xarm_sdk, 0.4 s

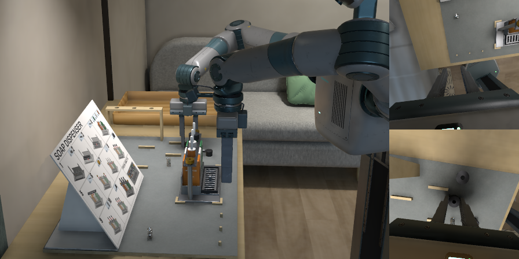R 430 -464 867, 0 0 -100, -94 35 0, 32. L 519 199 1068, 0 0 -100, -36 -93 0, 40. Base. Camera 932 1351 1661, -26 -89 -37, -96 28 -1
right.set_servo_cartesian([429.6, -464.0, 867.4, 179.8, 0.1, -110.4])
right.set_gripper_position(213)
left.set_servo_cartesian([519.4, 199.1, 1067.8, 179.9, 0.0, -20.8])
left.set_gripper_position(266)
base.move(0.0, 0.0, 0.0)

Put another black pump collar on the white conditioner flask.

right.set_servo_cartesian([430.3, -458.9, 932.4, 179.9, 0.3, -90.0])
right.set_gripper_position(147)
left.set_servo_cartesian([519.5, 199.2, 1067.8, 179.9, -0.1, -20.8])
